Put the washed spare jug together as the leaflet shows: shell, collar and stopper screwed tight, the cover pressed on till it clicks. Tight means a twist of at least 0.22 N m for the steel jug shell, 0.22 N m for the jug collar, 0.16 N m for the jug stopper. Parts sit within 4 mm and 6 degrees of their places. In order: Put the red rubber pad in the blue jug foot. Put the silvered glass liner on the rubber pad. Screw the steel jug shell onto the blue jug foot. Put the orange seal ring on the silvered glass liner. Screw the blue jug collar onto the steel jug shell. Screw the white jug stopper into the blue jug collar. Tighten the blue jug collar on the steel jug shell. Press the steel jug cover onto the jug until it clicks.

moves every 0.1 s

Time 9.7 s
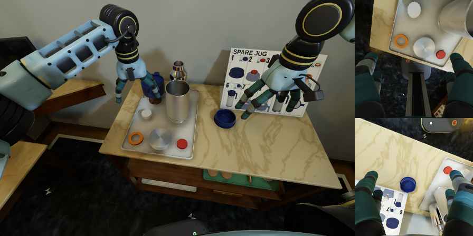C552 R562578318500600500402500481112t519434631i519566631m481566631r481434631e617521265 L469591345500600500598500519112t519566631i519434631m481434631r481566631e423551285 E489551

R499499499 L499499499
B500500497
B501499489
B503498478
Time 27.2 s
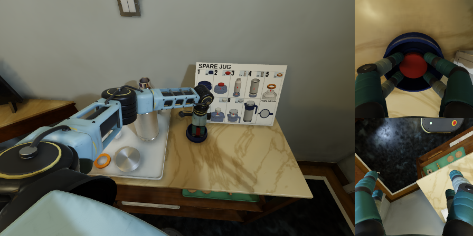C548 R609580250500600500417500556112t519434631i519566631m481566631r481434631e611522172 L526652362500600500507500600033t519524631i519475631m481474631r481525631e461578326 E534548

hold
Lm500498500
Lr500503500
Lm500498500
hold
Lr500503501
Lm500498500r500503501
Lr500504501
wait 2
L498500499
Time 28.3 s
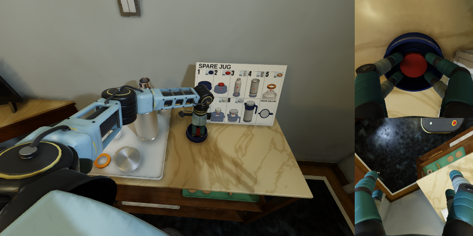C548 R609580250500600500417500556112t519434631i519566631m481566631r481434631e611522173 L526652362500600500507500600035t519526631i519475631m481473631r481526631e461578327 E534548

hold
L497501499
L497501499r500503500
hold
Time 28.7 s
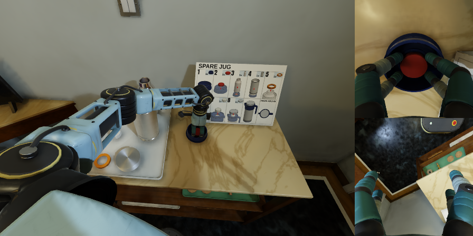C548 R609580250500600500417500556112t519434631i519566631m481566631r481434631e611522173 L526652362500600500507500600034t519526631i519475631m481472631r481528631e460578327 E534548

Lm500499501
hold
Li500498500
Lr500501500
hold
Lt500499500i500502500m500504499r500497499
Lt500495499i500509498m500511497r500490498
Lt500490498i500515496m500517495r500484496
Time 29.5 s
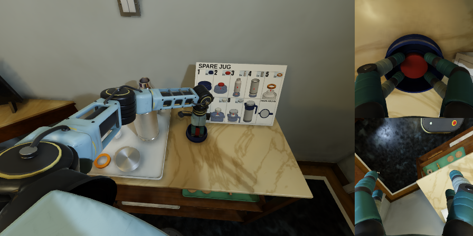C548 R609580250500600500417500556112t519434631i519566631m481566631r481434631e611522172 L526652362500600500507500600027t519523630i519480630m481477630r481525630e460578326 E534548

Lt500493498i500511497m500512497r500488497
Lt500502501i500498501m500501500r500499500
Lt499504501i500495502m500497501r500502501
hold
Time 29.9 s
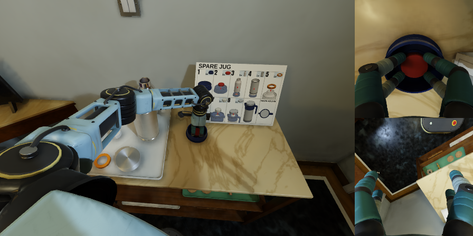C548 R609580250500600500417500556112t519434631i519566631m481566631r481434631e611522172 L526652362500600500507500600029t519523630i519479631m481476631r481526631e460578327 E534548

hold
L499496499i500499500
L499491499t501499500i500501500m500501500r500499500
L499485500t501501500i500499500m500499500r500501500
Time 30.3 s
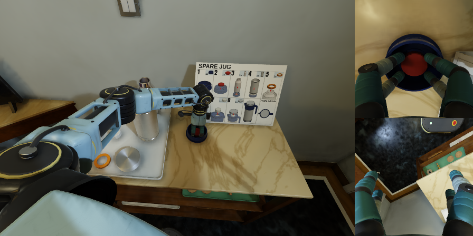C548 R609580249500600500417500556112t519434631i519566631m481566631r481434631e611522172 L526650362500600500507500600030t519524631i519478631m481476631r481526631e459577327 E534548

L500482500t500503500i500495500m500497500
L500480500t500504500
L499479500r500501500
L499481500r500501500
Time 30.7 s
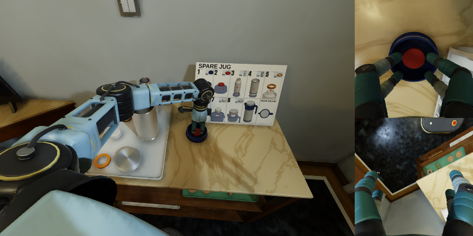C548 R609580250500600500417500556112t519434631i519566631m481566631r481434631e611522172 L526644362500600500507500600038t519528631i519473631m481473631r481527631e458575328 E534548

L499485500i500499500m500499500
L500490500i500499500
hold
hold
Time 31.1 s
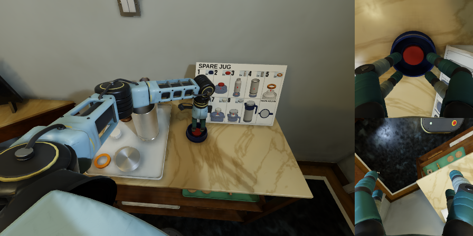C548 R609580250500600500417500556112t519434631i519566631m481566631r481434631e611522172 L526641362500600500507500600039t519528631i519472631m481472631r481528631e458574328 E534548

hold
L499494499t500506500i500494500m500494500r500506500
L498487500t500518500i500482500m500482500r500518500
L497477501t500528500i500472500m500472500r500528500
L496470501
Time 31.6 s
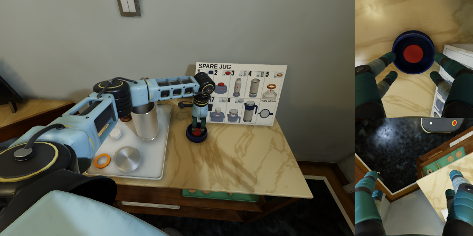C548 R609580249500600500417500556112t519434631i519566631m481566631r481434631e611522172 L526637362500600500507500600070t519544631i519458632m481458632r481542632e457572328 E534548

L495461502
L493454502e494479505
L493448503
L492446503
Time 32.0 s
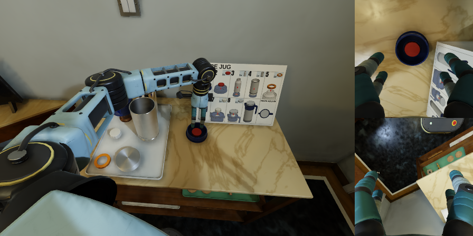C548 R609580250500600500417500556112t519434631i519566631m481566631r481434631e611523172 L524623363501600500507500600097t519557631i519444631m481444631r481556631e454566330 E534548

L490446505i500499500m500499500r500501500
L487447507
L481451510
L475455513
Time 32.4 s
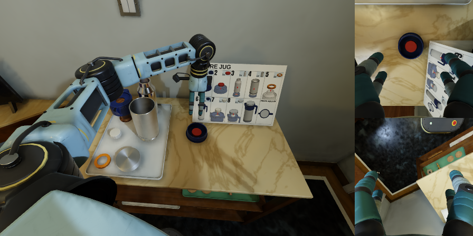C548 R609580250500600500417500556112t519434631i519566631m481566631r481434631e611523172 L520605365501600500507500600098t519557631i519443631m481443631r481557631e451559331 E534548

L467463518
L461470522
L456481525
L454489526
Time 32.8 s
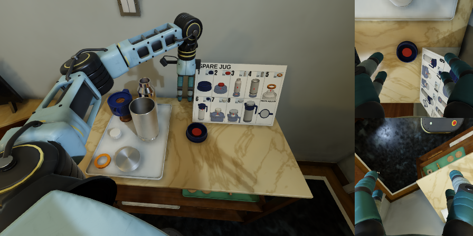C548 R609580250500600500417500556112t519434631i519566631m481566631r481434631e611523172 L508595372501600500507500600098t519557631i519443631m481443631r481557631e445555330 E534548

L454495527
L454498528
L454499527
L453500526
